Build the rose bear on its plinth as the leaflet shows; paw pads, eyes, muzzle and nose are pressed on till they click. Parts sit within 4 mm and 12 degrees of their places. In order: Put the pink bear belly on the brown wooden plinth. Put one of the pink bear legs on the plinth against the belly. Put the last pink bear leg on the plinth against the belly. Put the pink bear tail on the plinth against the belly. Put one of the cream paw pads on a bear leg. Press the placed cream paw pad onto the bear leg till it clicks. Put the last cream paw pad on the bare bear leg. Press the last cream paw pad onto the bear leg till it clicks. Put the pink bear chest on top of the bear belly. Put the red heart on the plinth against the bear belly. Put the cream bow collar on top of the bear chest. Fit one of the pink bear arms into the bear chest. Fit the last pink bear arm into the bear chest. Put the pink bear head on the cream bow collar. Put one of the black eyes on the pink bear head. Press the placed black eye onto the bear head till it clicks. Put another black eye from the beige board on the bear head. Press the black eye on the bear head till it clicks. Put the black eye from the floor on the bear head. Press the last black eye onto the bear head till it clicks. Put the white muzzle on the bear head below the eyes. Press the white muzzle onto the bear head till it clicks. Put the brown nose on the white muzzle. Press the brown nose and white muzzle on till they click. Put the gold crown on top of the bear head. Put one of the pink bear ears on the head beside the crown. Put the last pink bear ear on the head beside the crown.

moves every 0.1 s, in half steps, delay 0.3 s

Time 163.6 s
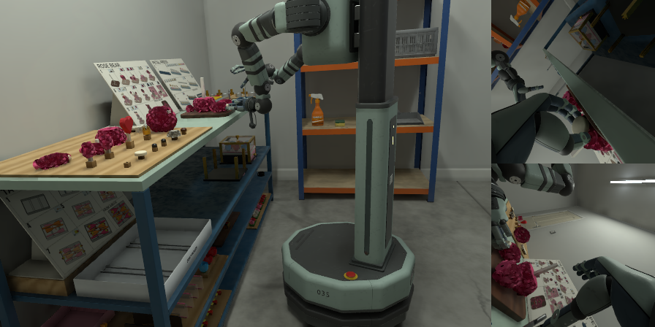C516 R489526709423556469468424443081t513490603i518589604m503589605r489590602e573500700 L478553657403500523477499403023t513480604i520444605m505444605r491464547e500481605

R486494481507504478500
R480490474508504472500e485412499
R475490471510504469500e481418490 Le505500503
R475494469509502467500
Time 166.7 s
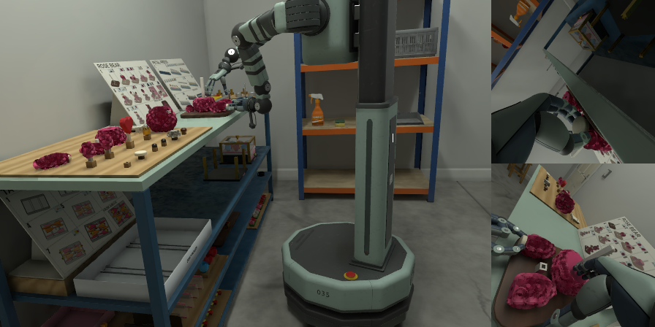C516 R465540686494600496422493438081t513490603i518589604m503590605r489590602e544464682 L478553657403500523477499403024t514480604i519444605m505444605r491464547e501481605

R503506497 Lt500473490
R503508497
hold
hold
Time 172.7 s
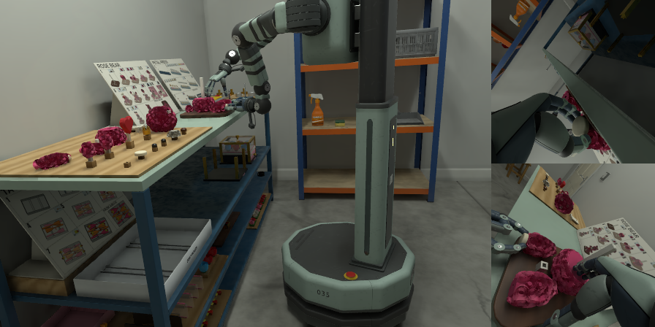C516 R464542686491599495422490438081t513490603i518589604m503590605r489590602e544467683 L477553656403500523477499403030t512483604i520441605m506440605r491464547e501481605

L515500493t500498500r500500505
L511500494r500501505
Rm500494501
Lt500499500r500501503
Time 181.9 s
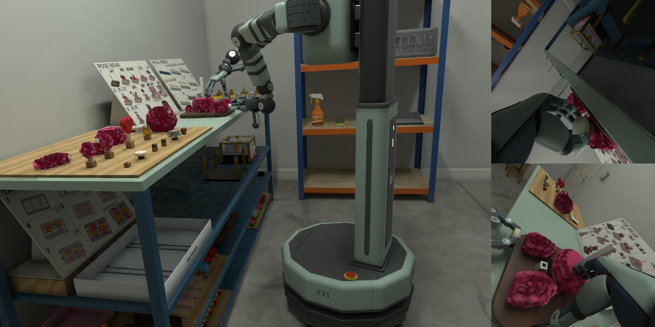C516 R464542686491599495422489438081t513490603i518589604m504590605r489590602e544467683 L482553655403500523477499403025t513480604i520443605m505443605r491464547e500482604

L490500500
L492500500
hold
Rm499494502
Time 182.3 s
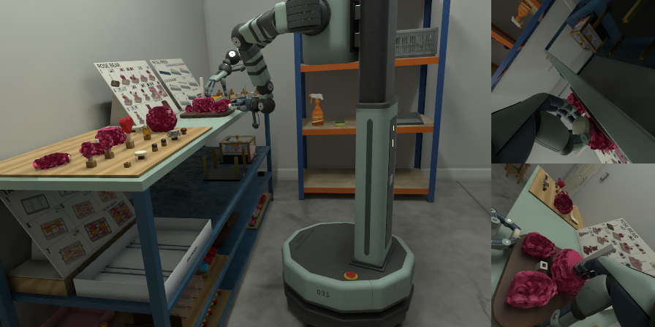C516 R464542686491599495422489438081t513490603i518589604m504589605r489590602e544467683 L481553655403500523477499403025t513480604i520443605m505443605r491464547e500482604

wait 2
L496500499
R506522499m500495501 L494500499
L492500502
L490500502
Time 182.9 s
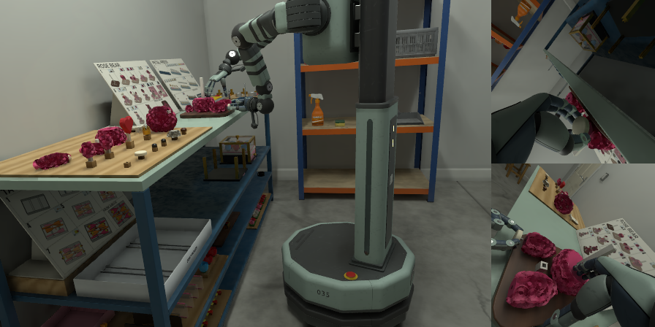C516 R464542685490599494422489438081t513490603i518589604m503589605r489590602e544467683 L480553655403500523477499403025t513480604i520443605m505443605r491464547e500481605

R505520497 L490500502
L492500500
Rm499494503 L494500499
hold
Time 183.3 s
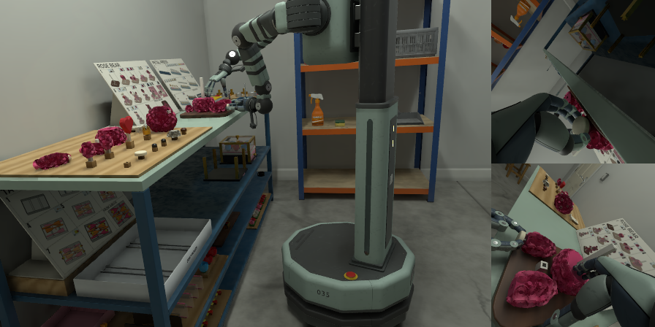C516 R464542686490599494422489438081t513490603i518589604m504590604r489590602e544467683 L478553656403500523477499403025t513480604i520443605m505443605r491464547e500481605

hold
hold
Rm499495502 Lt501489498i499507499m500504499
Lt500496500i500502500m500502500
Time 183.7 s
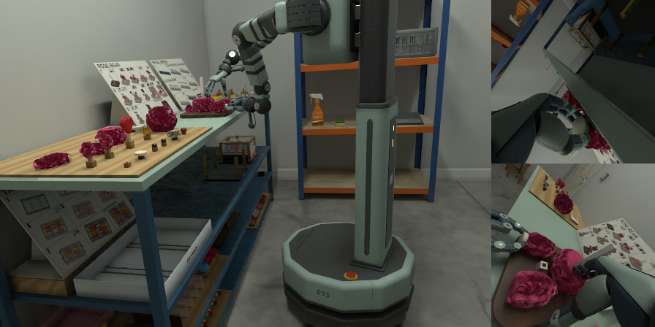C516 R464542686490599494422489438081t513490603i518589604m503589605r489590602e544467683 L477553656403500523477499403025t513480604i520443605m505443605r491464547e501481605

Lt500501500i500499500m500499500
hold
Lm500499500
Lt500501500i500499500m500499500
Lt500502500i500498500m500498500
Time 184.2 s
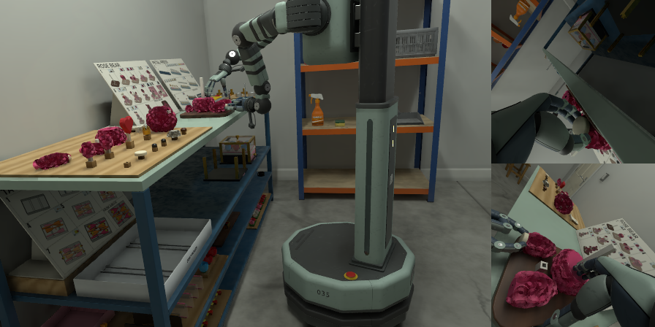C516 R464542686490599494422489438081t513490603i518589604m503589605r489590602e544467683 L477553656403500523477499403027t512482605i520442606m505442605r491464547e501481605

hold
Lt500501500
Lt500499500i500499500m500499500r500501504
L500500498m500499500r500502505
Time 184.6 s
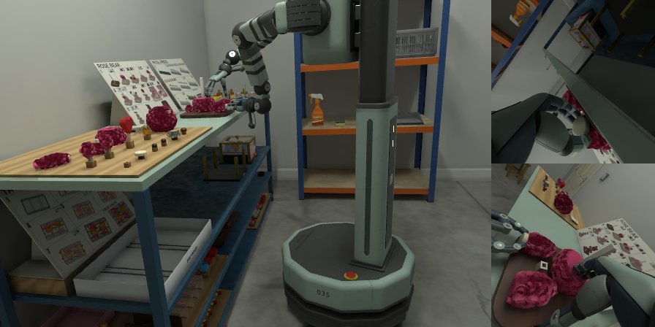C516 R464542686490599494422489438081t513490603i518589604m503589605r489590602e544467683 L477553656403500523477499403030t512483604i520440606m505441605r491464547e501481605

L505500497r500502506
Rm499496502 L509500496r500501505
L511500495
L511500495r500500502
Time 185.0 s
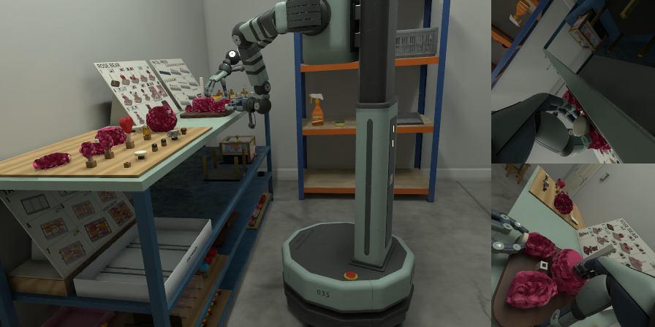C516 R464542686490599494422489438081t513490603i518589604m503589605r489590602e544467683 L477553656403500523477499403032t512483604i520439606m505439605r492465550e500481605

hold
Lr500500501
hold
hold
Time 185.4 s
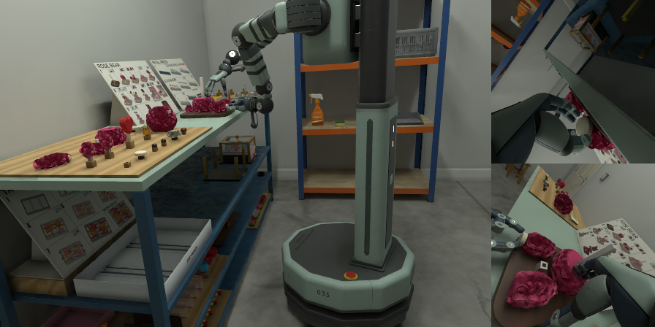C516 R464542686490599494422489438081t513490603i518589604m503590605r489590602e544467683 L480553655403500523477499403032t512483604i520439606m505439605r492466554e500481605

L500500498
Lt500498500i500503500m500502500
Lt500495500i500506500m500505500
Li500507500
Lt500495500i500507500m500505500
Lt500496500i500507500m500505500
Lt500496500i500507500m500505500
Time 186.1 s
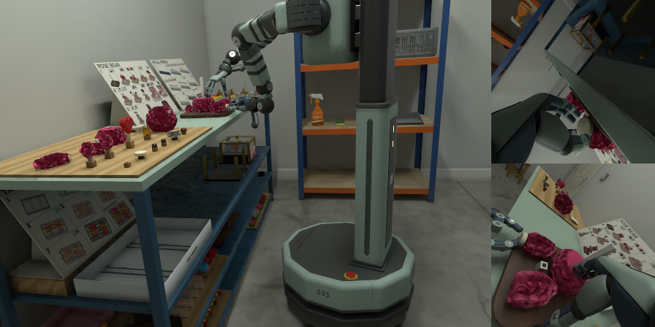C516 R464542686490599494422489438081t513490603i518589604m503590605r489590602e544467683 L480553655403500523477499403028t513481604i520441606m505441605r492466555e500481605

Lt500496500i500507499m500505500
Lt500496500i500507499m500505500
Lt500496500i500506500m500505500
Lt500496500i500505500m500505500
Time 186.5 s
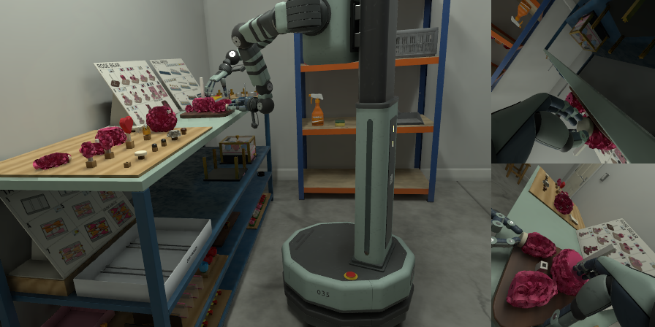C516 R464542686490599494422489438081t513490603i518589604m503590605r489590602e544467683 L480553655403500523477499403015t513476604i520450606m505447605r492466555e500481605

Lt500495500m500506500
Lt500495500m500506500
Lt500495500
Lt500495500
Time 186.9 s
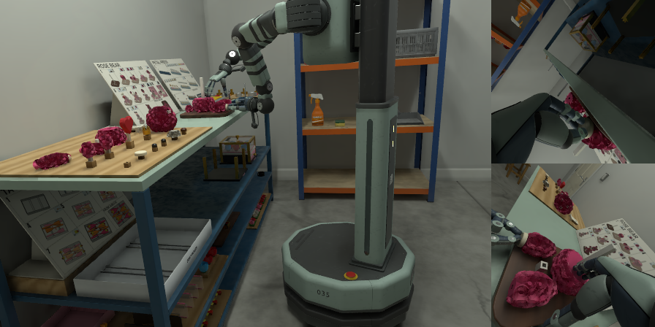C516 R464542686490599494422489438081t513490603i518589604m503590605r489590602e544467683 L480553655403500523477499403004t513471605i520456606m505453606r492466555e500481605

Lt500495498i499502499m500503498
Lt501485494i498507497m500507496r500500498
Rm500496502 Lt502480491i497510496m499509494
L494500499t504474486i496513493m498512492r500500497
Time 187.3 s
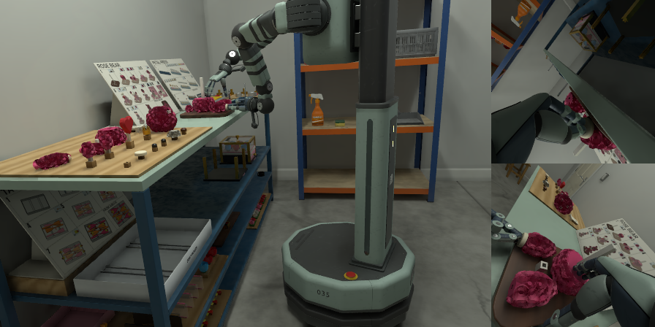C516 R464542686490599494422489438081t513490603i518589604m503590605r489590602e544467683 L480553655403500523477499403000t513467605i520458605m505458606r492466555e500481605

L489500498t503475487i496513494
R507520496 L490500500r500500498
L490500500t503478488r500500498
R507520496 L488500501r500500498
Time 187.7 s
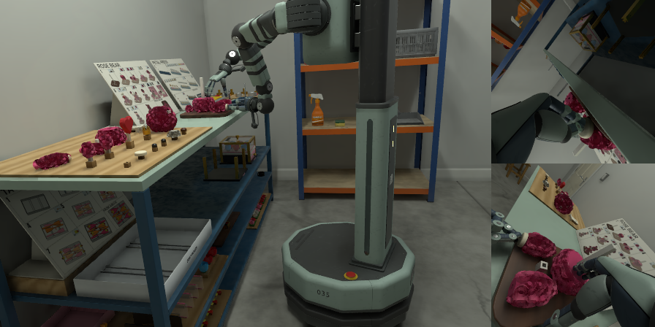C516 R464542686490599494422489438081t513490603i518589604m504590605r489590602e544467683 L480553655403500523477499403000t513462603i520459605m505460604r492466553e500481605

L486498501r500500498
R507520496m500494501 L482498500r500500498
Rm501493501 L480498500r500499498
Lr500499498
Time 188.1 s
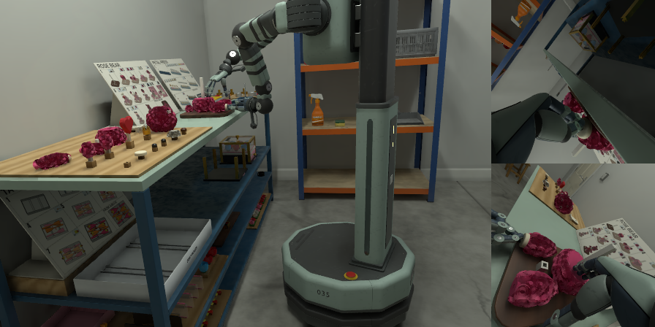C516 R465542686490599494422489438081t513490603i518589604m503591605r489590602e544467683 L479553655403501523477499403000t512461603i518459605m505460604r492466551e500481605

Rm502490502
R507518494m503490502 L486498501500500502500r500499499
Rm503489502 Lr500499499
Rm504488503
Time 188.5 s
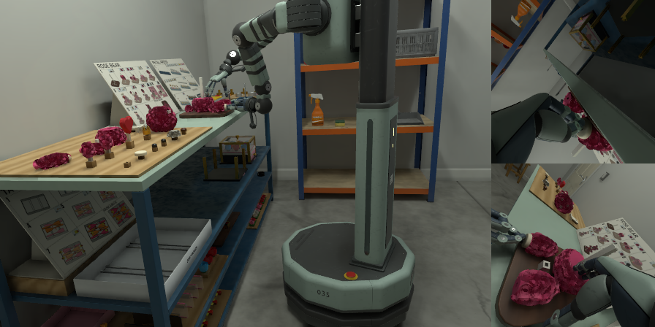C516 R465542686491599495422489439081t513490603i518589604m501593604r489590602e544467683 L478553656403501523477499403000t512461603i518459605m505460604r492465548e500481605

Lr500499499
Rm504487503
L489498498
Rm504486503 L493498497
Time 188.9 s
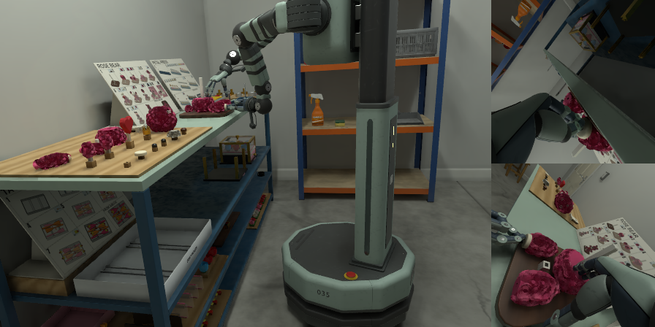C516 R465542686490599495422489439081t513490603i518589604m501593604r489590602e544466683 L478553656403501524476499403000t512461603i518459605m505460604r492464547e501481605

L497498497
Rm504486502 L501498496
Rm504486502 L503498497
Rm504486502 L505500497
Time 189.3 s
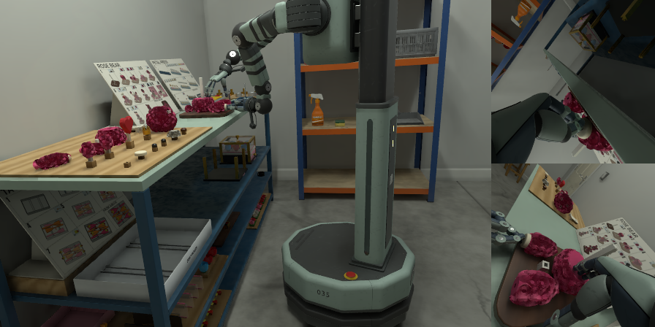C516 R464542686490599495422489439081t513490603i518589604m502592605r489590602e544466683 L479553655403500524476499403000t512461603i518459605m505460604r491464547e500481605

hold
Rm503486503
hold
hold
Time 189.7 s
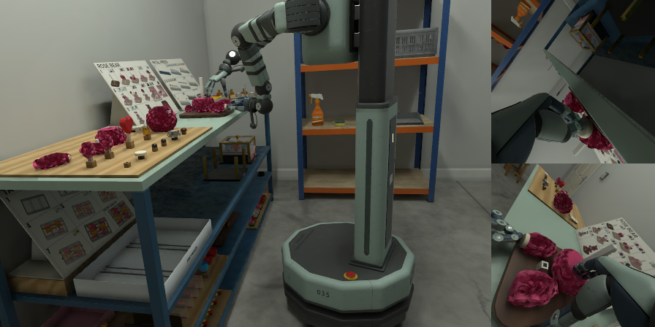C516 R464542686490599495422489439081t513490603i518589604m504590605r489590602e544466683 L479553655403500523477499403000t512461603i518459605m505460604r491464547e500481605

Rm501487502 Lt503482490i498511495m499508495r500500501
Rm501487502 Lt501497497i501498500m500496499r500501504
Lt501516501i502486500m501486501r500503507
Lt501522502i501482501m501479502r500501506
Lt500521503m501483502r500501505
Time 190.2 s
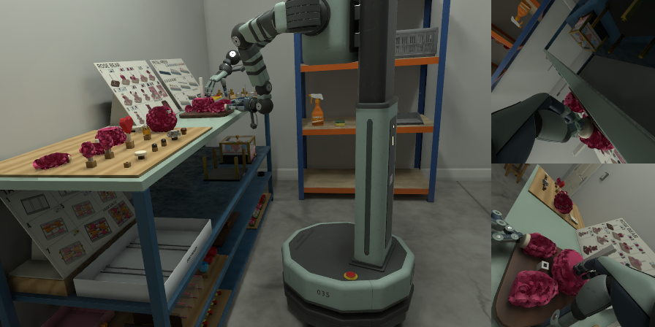C516 R464542685490599495422489439081t513490603i518589604m505589605r489590602e544466683 L479553655403500523477499403000t512460603i519459605m504460604r491464547e500481605

Rm501488502 Li500489500m500489501
Rm500488502 Li500495499
Lt500502500
hold
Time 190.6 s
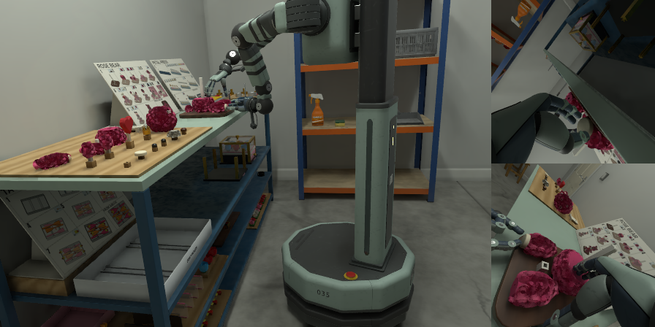C516 R464542685490599495422489438081t513489603i518589604m504589605r489590602e544466683 L479553655403500523477499403026t513480604i520442606m505441605r492466554e500481605

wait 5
Rm501489502
hold
hold
L498500500t500502500i500498500m500498500
Rm500489502 L496500501
L494500501
L490500502
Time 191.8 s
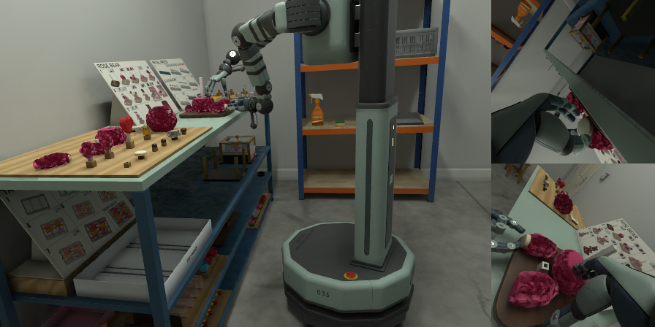C516 R464542685490599495422489438081t513489603i518589604m504589605r489590602e544466683 L479553655403500523477499403033t513483605i520438605m505438606r492466555e500481605

L488500503
L490500502
Rm501490502 L494498501
hold
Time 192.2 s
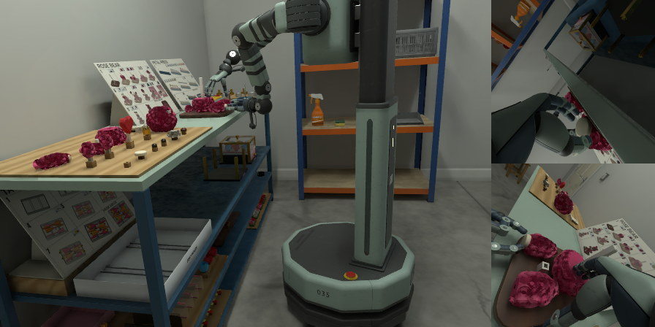C516 R464542685490599495422489438081t513489603i518589604m503589605r489590602e544466683 L478553656403500523477499403036t513485605i520436605m505436606r492466555e501481605

hold
hold
Lt500496500i500503500m500504500
Lt500494500i500505500m500506500
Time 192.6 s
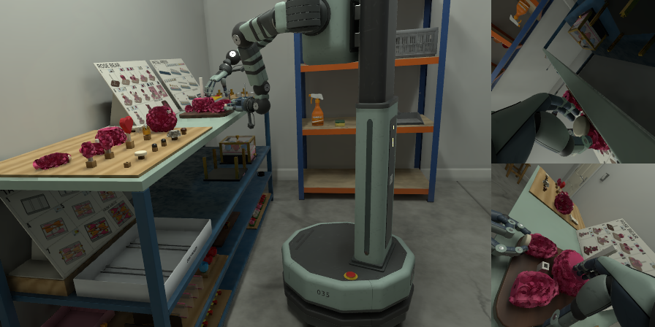C516 R464542685490599495422489438081t513489603i518589604m503589605r489590602e544466683 L477553656403500523477499403036t513485605i520436605m505436606r492466555e501480605

Li500505500
Lt500495500i500505500m500506500
Rm501490502 Lt500499499i500501500m500502499
Lt500498499
Lr500500499
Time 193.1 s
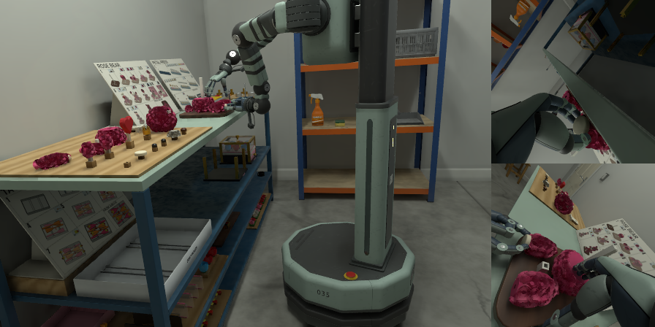C516 R464542685490599495422489438081t513489603i518589604m503589605r489590602e544466683 L477553656403500523477499403028t513481605i520440605m505441606r492466555e501480605

Lt500497500
Lr500500498
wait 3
Rm501491502 L502500498
hold
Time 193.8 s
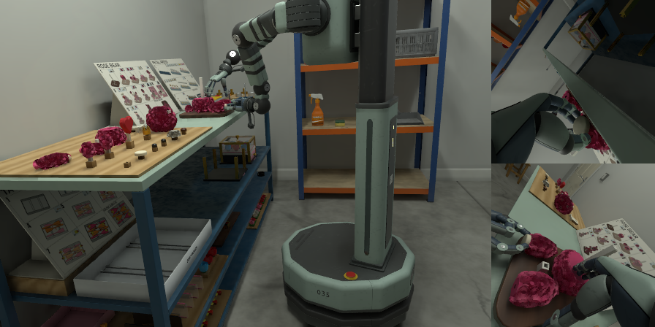C516 R464542685490599495422489438081t513489603i518589604m503589605r489590602e544466683 L477553656403500523477499403028t513481605i520440605m505441605r492466553e501480605

L502502500
L504502499
hold
Lt501497499i500501500m500502500
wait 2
